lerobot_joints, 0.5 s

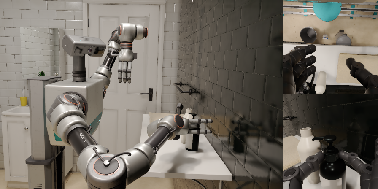R joints 59 55 -56 121 -134 21 -59, 583 -81 1139, 67 74 -5, 74 -67 0, 25, tips 0 -21 144, 23 87 141, 0 22 146, -23 87 141. L joints 161 25 -113 110 -27 86 156, 267 64 1313, 0 0 -100, 4 100 0, 56, tips 0 38 145, 23 -36 146, 0 -36 146, -23 -36 146. Torso joints 694. Base. Camera 381 -1129 1419, -3 99 -15, 100 3 3
{"right_j1.pos": 58.8, "right_j2.pos": 54.8, "right_j3.pos": -56.1, "right_j4.pos": 121.0, "right_j5.pos": -134.2, "right_j6.pos": 21.2, "right_j7.pos": -58.7, "right_grip.pos": 20, "right_thumb_x.pos": 0.0, "right_thumb_y.pos": -20.8, "right_thumb_z.pos": 144.1, "right_index_x.pos": 23.0, "right_index_y.pos": 86.9, "right_index_z.pos": 141.3, "right_middle_x.pos": 0.0, "right_middle_y.pos": 21.5, "right_middle_z.pos": 146.5, "right_ring_x.pos": -23.0, "right_ring_y.pos": 86.9, "right_ring_z.pos": 141.3, "left_j1.pos": 161.2, "left_j2.pos": 24.8, "left_j3.pos": -112.8, "left_j4.pos": 109.8, "left_j5.pos": -26.9, "left_j6.pos": 86.3, "left_j7.pos": 156.3, "left_grip.pos": 45, "left_thumb_x.pos": 0.0, "left_thumb_y.pos": 38.4, "left_thumb_z.pos": 144.9, "left_index_x.pos": 23.0, "left_index_y.pos": -35.8, "left_index_z.pos": 146.5, "left_middle_x.pos": 0.0, "left_middle_y.pos": -35.8, "left_middle_z.pos": 146.5, "left_ring_x.pos": -23.0, "left_ring_y.pos": -35.8, "left_ring_z.pos": 146.5, "t1.pos": 694.3, "forward.pos": 0.0, "left.pos": 0.0, "turn_left.pos": 0.0}

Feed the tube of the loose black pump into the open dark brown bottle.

{"right_j1.pos": 58.8, "right_j2.pos": 54.8, "right_j3.pos": -56.2, "right_j4.pos": 121.0, "right_j5.pos": -134.2, "right_j6.pos": 21.3, "right_j7.pos": -58.7, "right_grip.pos": 39, "right_thumb_x.pos": 0.0, "right_thumb_y.pos": -34.6, "right_thumb_z.pos": 144.3, "right_index_x.pos": 23.0, "right_index_y.pos": 95.0, "right_index_z.pos": 135.3, "right_middle_x.pos": 0.0, "right_middle_y.pos": 33.5, "right_middle_z.pos": 146.3, "right_ring_x.pos": -23.0, "right_ring_y.pos": 95.0, "right_ring_z.pos": 135.3, "left_j1.pos": 161.2, "left_j2.pos": 24.8, "left_j3.pos": -112.7, "left_j4.pos": 109.8, "left_j5.pos": -26.8, "left_j6.pos": 86.4, "left_j7.pos": 156.3, "left_grip.pos": 45, "left_thumb_x.pos": 0.0, "left_thumb_y.pos": 38.0, "left_thumb_z.pos": 144.9, "left_index_x.pos": 23.0, "left_index_y.pos": -36.1, "left_index_z.pos": 146.9, "left_middle_x.pos": 0.0, "left_middle_y.pos": -36.1, "left_middle_z.pos": 146.9, "left_ring_x.pos": -23.0, "left_ring_y.pos": -36.1, "left_ring_z.pos": 146.9, "t1.pos": 694.2, "forward.pos": 0.0, "left.pos": 0.2, "turn_left.pos": 0.0}
